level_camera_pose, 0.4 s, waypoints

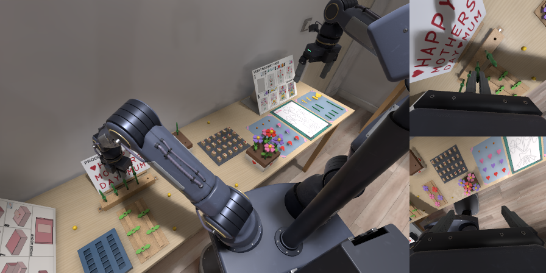R 417 402 710, 0 100 0, 95 0 30, 110. L -315 770 491, 0 100 0, 93 0 -37, 7. Base. Camera 924, 3 73 69, 100 -4 0
R604601427500600500595500530110 L421693373500600500593500463007 B500500500

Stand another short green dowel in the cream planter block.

L423657375500600500595500470000
